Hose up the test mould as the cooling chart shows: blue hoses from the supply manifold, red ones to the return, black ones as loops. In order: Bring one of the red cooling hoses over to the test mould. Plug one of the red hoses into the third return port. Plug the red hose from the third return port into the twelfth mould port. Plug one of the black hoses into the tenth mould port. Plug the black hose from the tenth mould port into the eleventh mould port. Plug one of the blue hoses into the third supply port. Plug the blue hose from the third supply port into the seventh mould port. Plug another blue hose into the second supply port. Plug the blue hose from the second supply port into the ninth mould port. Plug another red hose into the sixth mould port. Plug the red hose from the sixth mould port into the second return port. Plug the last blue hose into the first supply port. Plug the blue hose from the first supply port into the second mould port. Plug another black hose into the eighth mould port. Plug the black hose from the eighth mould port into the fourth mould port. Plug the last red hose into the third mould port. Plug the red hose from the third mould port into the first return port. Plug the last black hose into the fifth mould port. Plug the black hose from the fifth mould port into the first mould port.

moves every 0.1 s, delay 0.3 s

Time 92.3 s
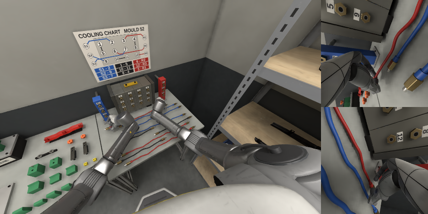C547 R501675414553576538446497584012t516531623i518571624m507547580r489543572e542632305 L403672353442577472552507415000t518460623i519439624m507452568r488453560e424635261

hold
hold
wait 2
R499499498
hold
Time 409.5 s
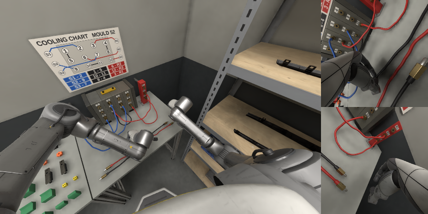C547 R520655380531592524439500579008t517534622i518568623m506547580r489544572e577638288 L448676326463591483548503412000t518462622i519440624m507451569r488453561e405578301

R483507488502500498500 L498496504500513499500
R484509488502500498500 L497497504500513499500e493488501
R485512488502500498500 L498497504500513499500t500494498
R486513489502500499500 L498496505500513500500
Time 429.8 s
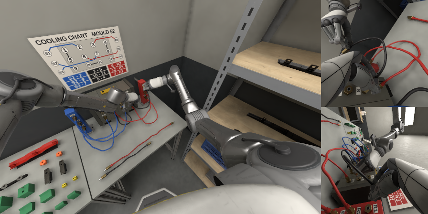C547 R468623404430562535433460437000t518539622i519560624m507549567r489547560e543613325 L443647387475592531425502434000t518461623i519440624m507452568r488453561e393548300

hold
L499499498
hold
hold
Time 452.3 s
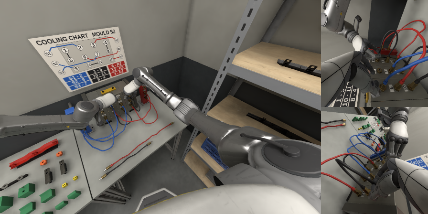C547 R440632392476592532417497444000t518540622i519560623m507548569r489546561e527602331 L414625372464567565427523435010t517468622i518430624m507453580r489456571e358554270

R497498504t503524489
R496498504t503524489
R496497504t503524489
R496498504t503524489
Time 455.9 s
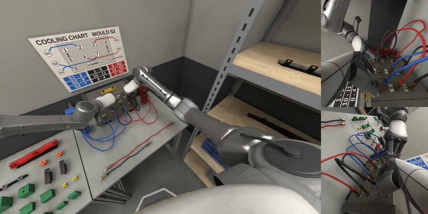C547 R439632392476592532417497444000t518540622i519561623m507548571r489545563e528601331 L414625371464567565427523435010t517468622i518430624m507453580r489456571e359553269

Rt500498500i500501500m500500502
hold
Ri500499500m500500502
hold
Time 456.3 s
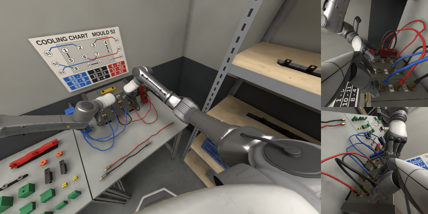C547 R439632393476592532417497444010t517532622i518569624m507547577r489543571e527601331 L414625372464567565427523435010t517468622i518430624m507453580r489456571e359554269

hold
Rm500500501 Le499510498
Le496528491
Le495542485
Le497548483
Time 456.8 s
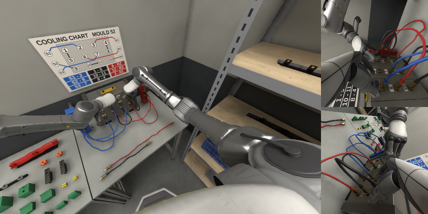C547 R439632393476592532417497444010t517532622i518569624m507547579r489543571e527600331 L414625372464567565427523435010t517468622i518430624m507453580r489456571e359554269

Le500550483
Le504550484
Le508550485
Le512552486
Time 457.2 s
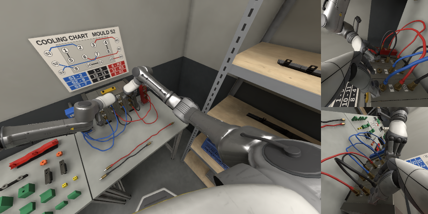C547 R439632393476592532417497444010t517532622i518569624m507547580r489543571e527600332 L414625372464568564427522435010t517468622i518430624m507453580r489456571e357567264

Le517553487
L502499499e522553488
Le527552489
L502499499e532552491
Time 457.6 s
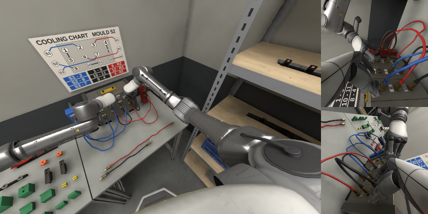C547 R439632393476592532417497444010t517532622i518569624m507547580r489543571e527600332 L414625372464568564427523435010t517468622i518430624m507453580r489456571e359586257

Le538552493
Le545550495
Le544542497
L502499499
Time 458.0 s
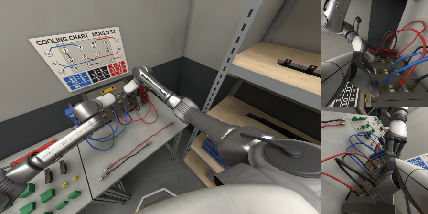C547 R439632393476592532417497444010t517532622i518569624m507547580r489543571e527600332 L414625372465568564427523436010t517468622i518430624m507453580r489456571e368607252

hold
Le504502503
hold
hold
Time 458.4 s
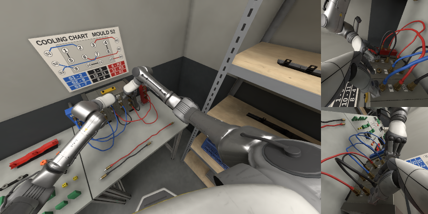C547 R439632393475592532417497444010t517532622i518569624m507547580r489543571e527600332 L414626371464568564427523436010t517468622i518430624m507453580r489456571e382623249

R503493498 L504495496
R504486496 L508492491t500497499i500504499m500500499
R509478493500502500500 L512489484500499500500t500499500i500502500m500499500
R514474490501504500500 L514488478499498500500t500498500
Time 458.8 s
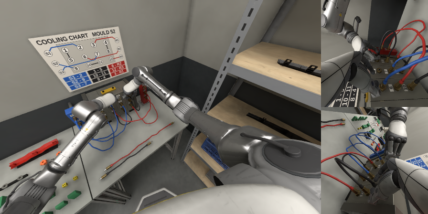C547 R439632393476592532417497444010t517532622i518569624m507547580r489543571e527600332 L414625371464567564427523435010t517468622i518430624m507453580r489456571e384624249

R520477488501508500500 L514490473498495499500t500501501m500500501
R525484487501511500500 L511493471497492498500t500499500i500501500
R529491487501514500500 L508496470496490498500t500495499i501506498m500500498r500500499
R532495486502515500500 L505499469495488498500t500499500i500501500m500499500r500500501
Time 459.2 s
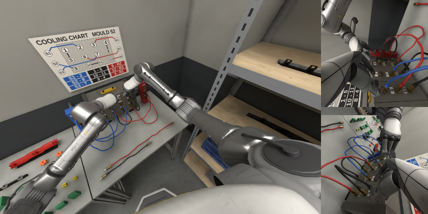C547 R443623390477591534415498448010t517532622i518569624m507547580r489543571e531602332 L419621365463568563428523434007t517466622i518432624m507453580r489456571e384625248

R532497485502516499500 L503501468494487498500m500500501
R531496485502516499500 L502503468494487497500
R530498487502516500500 L501503468494486497500
R529502487501516500500e515520482 L501505468494486497500t500501500
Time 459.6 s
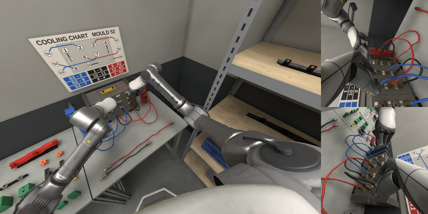C547 R455620385484590540406499466010t517532622i518569624m507547580r489543571e542610328 L421621352457572554440521423004t517464622i518434623m507453579r489456571e389630244

R529507488501515499500 L502504468495486498500
R527510489501516499500 L502504468495486498500
R526514490501516499500 L502505469494486498500
R525516489501516500500 L501508470494486497500
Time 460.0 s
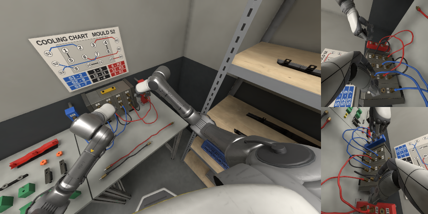C547 R467620380494590544401499488010t517532622i518569624m507547580r489543571e550619321 L421622339452578540456517412006t517465622i518433624m507453581r489456572e395635241

R525517489501516500500 L501513471496486497500
R524517489501516500500 L502517473497486497500
R524518490500516499500 L502521474497486497500
R524517491500516499500e503516474 L502523475497486497500
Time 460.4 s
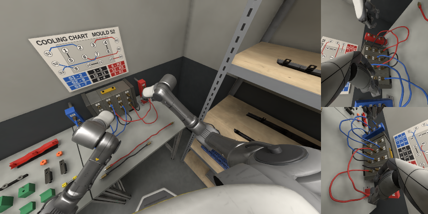C547 R478625377504589546401499511010t517532622i518569624m507547580r489543571e556627312 L422625326449582525474513404006t517466622i518433624m507453581r489456572e402639238

R524517491501516499500 L500524476498486497500
R524516490501516500500 L501524476499486497500
R524517491501516499500 L501523477499486497500
R524517492501516499500 L501523477498486497500
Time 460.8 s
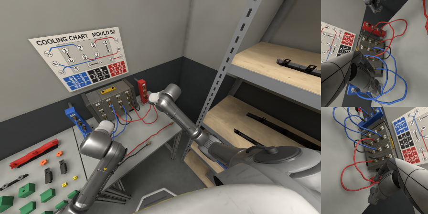C547 R488633374514589544406499533010t517532622i518569624m507547580r489543571e559635301 L422634315449585512494510401006t517466622i518433624m507453581r489456572e409644229

R523518492501516499500 L501524478498486497500
R523518491501515500500 L500524476498486497500
R520521492501514500500 L500525476499486497500
R517525492501513500500 L500526477499486496500
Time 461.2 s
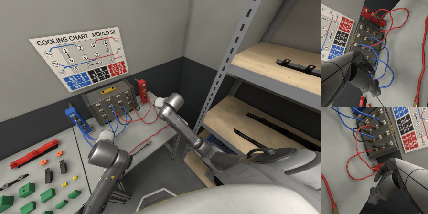C547 R498640371524588540415499553010t517532622i518569624m507547580r489543571e561641290 L423644306452588501514508401006t517466622i518433624m507453581r489456572e416647219

R514530493501511499500 L500528481499486497500
R512534495501510499500 L499529485499486498500e513501484
R509537496501509500500 L500530491500486499500
R507538495500508500500e501505480 L499531495500486499500
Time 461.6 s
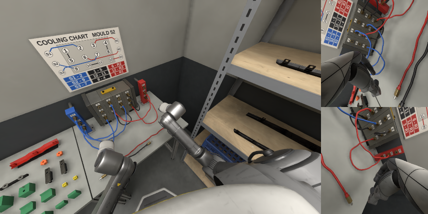C547 R506650368531588535428498569010t517532622i518569624m507547580r489543571e562645279 L423655297458590490534506406006t517466622i518433624m507453581r489456572e424649208

R506535495500507500500e509502488 L500530496500487499500
R506531496501507500500 L501526497501489499500
R506524497501505500500e504501492 L501520497501491500500
R504518497500504500500 L500515497500494500500
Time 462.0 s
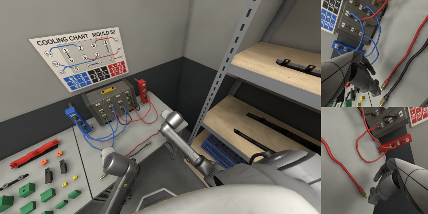C547 R510665366536588531437498577010t517532622i518569624m507547580r489543571e562647269 L423668294462591482552504415006t517466622i518433624m507453581r489456572e430650203

R502509498 L499509497500497500500
hold
hold
hold
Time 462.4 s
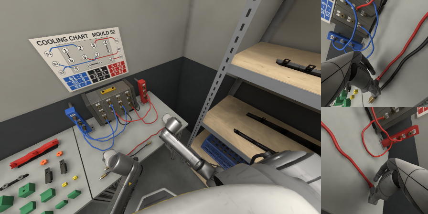C547 R512675365538588529443498582010t517532622i518569624m507547580r489543571e564648266 L423676293465591478562504421006t517466622i518433624m507453581r489456572e434650202

hold
hold
hold
R499499500 L499500500
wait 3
L500500498
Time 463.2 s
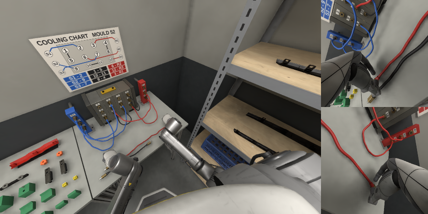C547 R512675366538588529443498582010t517532622i518569624m507547580r489543571e564648266 L423676293465591478562505421006t517466622i518433624m507453581r489456572e434650202

R500501499 L500502498
R500503500 L500503498
R501504500 L499504499
R501503500 L499504499
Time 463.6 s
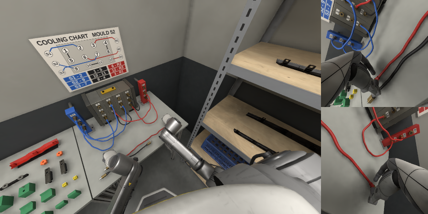C547 R512675366538588529442498582010t517532622i518569624m507547580r489543571e564648266 L423677293465591478562505421006t517466622i518433624m507453581r489456572e434650202

R501503499 L500504498
R500502499 L500503498
R500502499
R500501499 L500501499
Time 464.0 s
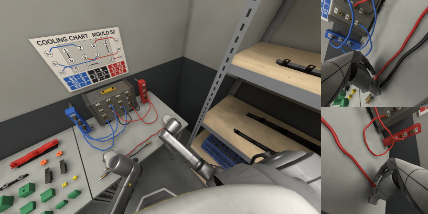C547 R512677366538588529442498582010t517532622i518569624m507547580r489543571e564648266 L423678293465591478562505421006t517466622i518433624m507453581r489456572e434650201

R500501499 L500502499
R500502499 L500503499
R500499499 L500499499
Lt500500501
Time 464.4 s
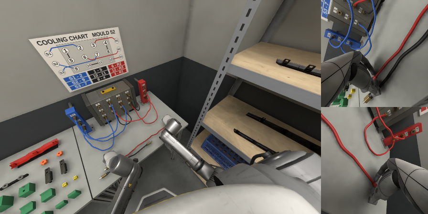C547 R512678366538588529443498582010t517532622i518569624m507547580r489543571e564648265 L423679292465591478562505421006t517466622i518433624m507453581r489456572e434650200

Lt500500501
hold
hold
hold
